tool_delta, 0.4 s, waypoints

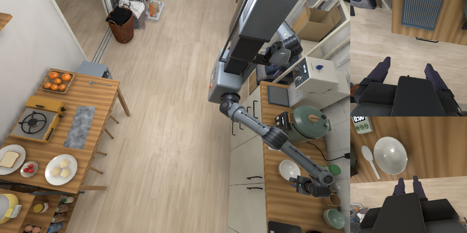R 819 1064 48, 12 97 22, -19 24 -95, 25. L 838 956 842, 0 100 0, -20 0 -98, 94. Base. Camera 1342, 7 91 41, 100 -7 0

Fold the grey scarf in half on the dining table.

R498501500500500500500 L499501501500500500500 B451485451
